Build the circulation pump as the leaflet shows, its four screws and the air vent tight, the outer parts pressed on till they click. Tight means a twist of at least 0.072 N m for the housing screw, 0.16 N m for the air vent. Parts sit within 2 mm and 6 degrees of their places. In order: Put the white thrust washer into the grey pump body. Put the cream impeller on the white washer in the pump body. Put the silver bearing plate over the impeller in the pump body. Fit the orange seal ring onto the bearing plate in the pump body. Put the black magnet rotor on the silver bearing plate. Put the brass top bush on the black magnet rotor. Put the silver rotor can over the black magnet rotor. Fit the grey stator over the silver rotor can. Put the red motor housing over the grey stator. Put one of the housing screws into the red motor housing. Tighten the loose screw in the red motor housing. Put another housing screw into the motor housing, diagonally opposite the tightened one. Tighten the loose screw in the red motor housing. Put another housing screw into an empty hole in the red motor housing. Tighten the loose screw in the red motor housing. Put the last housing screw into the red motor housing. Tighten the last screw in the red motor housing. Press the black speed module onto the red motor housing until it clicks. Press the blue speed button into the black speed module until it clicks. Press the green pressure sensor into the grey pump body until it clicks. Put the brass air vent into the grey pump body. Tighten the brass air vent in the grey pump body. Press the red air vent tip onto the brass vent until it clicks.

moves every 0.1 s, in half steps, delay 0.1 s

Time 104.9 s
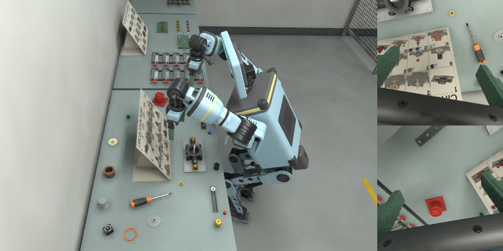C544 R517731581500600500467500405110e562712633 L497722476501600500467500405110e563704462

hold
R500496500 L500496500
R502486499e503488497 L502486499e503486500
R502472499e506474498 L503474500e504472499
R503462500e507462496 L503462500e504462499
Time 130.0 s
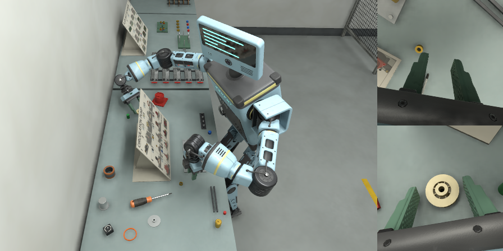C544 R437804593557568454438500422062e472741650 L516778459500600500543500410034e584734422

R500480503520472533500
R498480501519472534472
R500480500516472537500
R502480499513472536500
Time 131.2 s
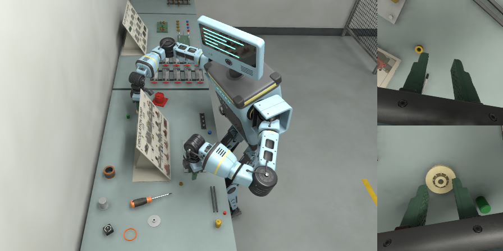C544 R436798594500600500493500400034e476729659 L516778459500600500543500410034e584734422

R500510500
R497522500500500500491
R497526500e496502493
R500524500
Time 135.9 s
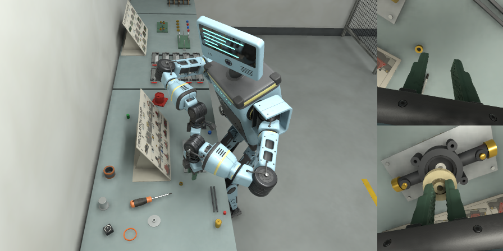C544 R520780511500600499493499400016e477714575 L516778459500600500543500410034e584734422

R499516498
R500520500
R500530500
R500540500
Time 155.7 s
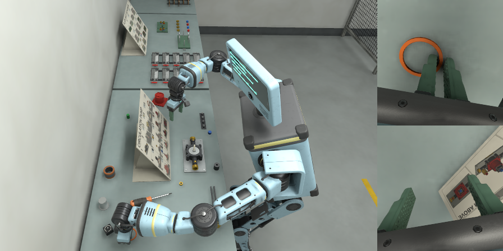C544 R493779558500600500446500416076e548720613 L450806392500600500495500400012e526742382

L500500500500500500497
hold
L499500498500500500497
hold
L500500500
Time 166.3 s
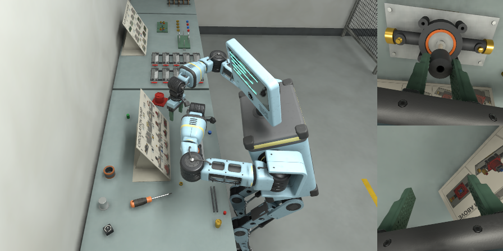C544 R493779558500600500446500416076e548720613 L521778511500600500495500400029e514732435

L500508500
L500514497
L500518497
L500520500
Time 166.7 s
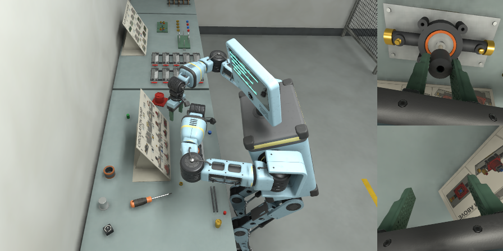C544 R493779558500600500446500416076e548720613 L521780511500600500495500400029e514733434

L500528500
L500536500
L500538500
L500534500
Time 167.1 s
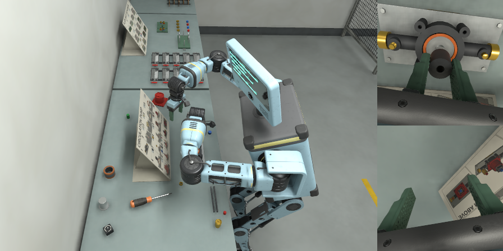C544 R493779558500600500446500416076e548720613 L521786511500600500495500400029e515736434

L499520498
L500506500
hold
hold
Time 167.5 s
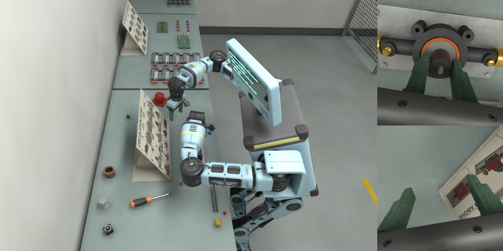C544 R493779558500600500446500416076e548720613 L521791511500600500495500400029e515739434

L500500500500500500510
L500500500500500500506
hold
hold
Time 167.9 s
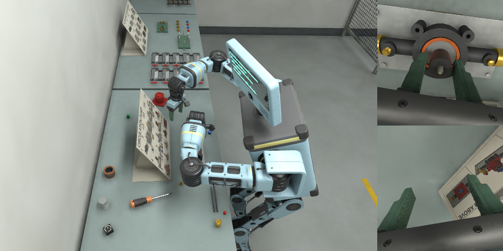C544 R493779558500600500446500416076e548720613 L521791511500600500495500400035e515739434

hold
hold
L500468500
L499438496e496462495
L491440474
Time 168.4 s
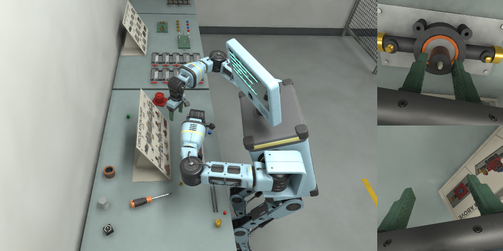C544 R493779558500600500446500416076e548720613 L521786511500600500495500400035e515738434

L483458449
L477490427
L471520414
L470536413
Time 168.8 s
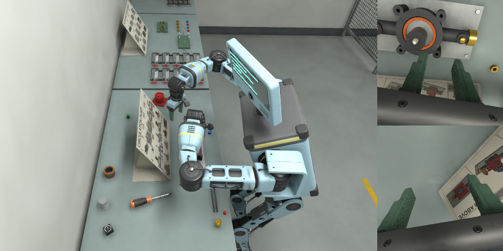C544 R493779558500600500446500416076e548720613 L516780499500600500495500400035e514733424

L470536413
L471538414e518516413
L471540414e522512418
L473542420e524514427
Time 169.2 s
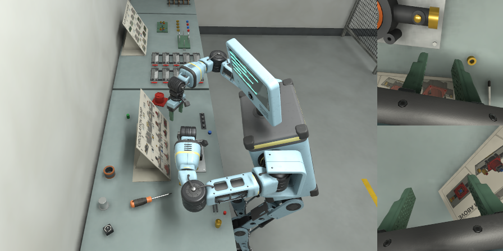C544 R493779558500600500446500416076e548720613 L510788480500600500495500400035e517738404

L477540427e525514437
L482538442
L486532459
L493520480
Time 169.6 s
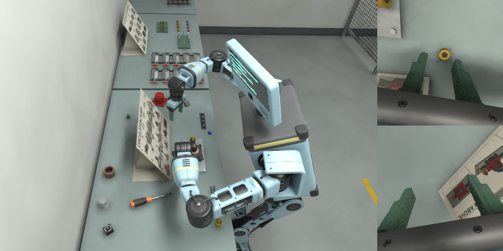C544 R493779558500600500446500416076e548720613 L505797465500600500495500400035e522741390

hold
hold
L500500500
L500502500
L501514502
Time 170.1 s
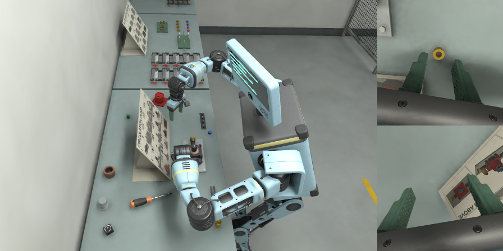C544 R493779558500600500446500416076e548720613 L504798464500600500495500400035e523742388

L502528506500500500491
L501530504
L500524500
L500514500
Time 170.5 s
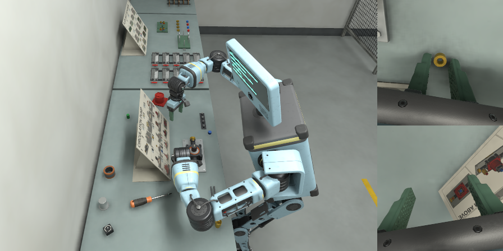C544 R493779558500600500446500416076e548720613 L504804464500600500496500400026e523745389

L500506500
hold
L501500502500502500483
hold
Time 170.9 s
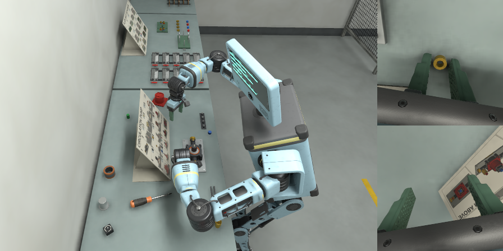C544 R493779558500600500446500416076e548720613 L504805464500600500495500400025e523746389

L500500500
hold
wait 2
L506470516
L513440536
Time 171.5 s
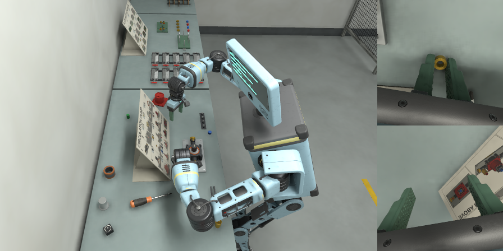C544 R493779558500600500446500416076e548720613 L505804465500600500495500400017e523746389

L517428557
L522428568e473462560
L526430576e473460570
L527436580e476468576
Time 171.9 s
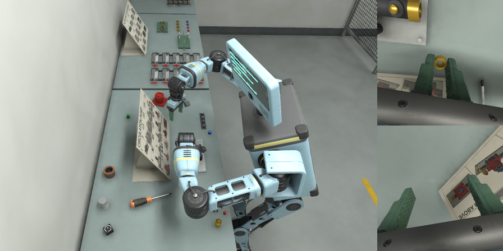C544 R493779558500600500446500416076e548720613 L509788477499600500495500400017e519739398

L530450587e480476584
L530460593e485478590
L530476593e492484592
L530494587
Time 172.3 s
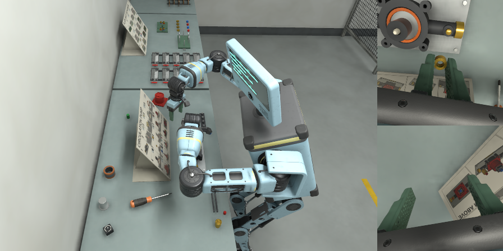C544 R493779558500600500446500416076e548720613 L516778497500600499495499400017e514733417

L524510571
L517520551
L509514526
hold
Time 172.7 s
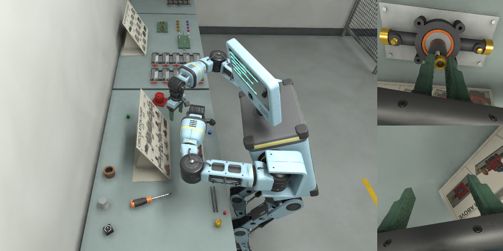C544 R493779559500600500446500416076e548720613 L521781511500600499495499400017e514733433

L500500500
hold
L500502500
L500506500
L500512500
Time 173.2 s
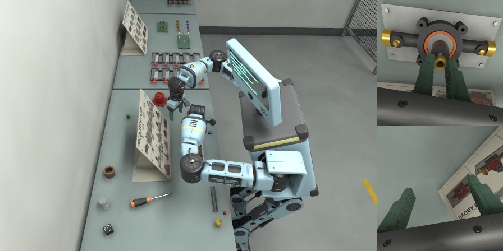C544 R493779558500600500446500416076e548720613 L521781511500600500495500400017e514734434

L498520501
L498526501
L500518500
hold
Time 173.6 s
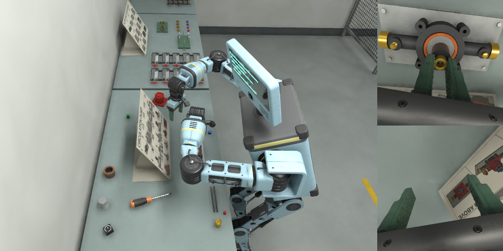C544 R493779558500600500446500416076e548720613 L521785511500600500495500400017e514736434

hold
L500500500500500500510
L500500500500500500506
hold
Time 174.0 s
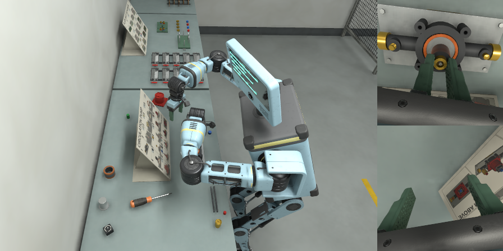C544 R493779558500600500446500416076e548720613 L521785511500600500495500400025e515736434

hold
hold
hold
L500472500
L500446500
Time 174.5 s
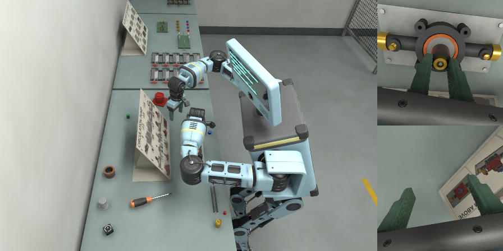C544 R493779558500600500446500416076e548720613 L521785511500600500495500400023e515736434

L500458500
hold
hold
hold
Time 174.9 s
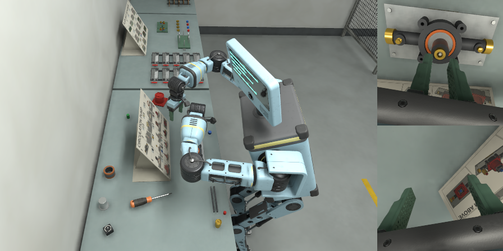C544 R493779558500600500446500416076e548720613 L521778511500600500495500400023e514733434

B501500499
B505498490
B513495473
B521491456
B527489445
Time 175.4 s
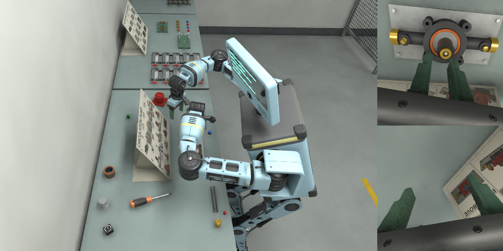C544 R494779563500600501443500418076e550720616 L520778515499600500491500400023e510733439

B528488442
B526489447
B519492460
B510496478
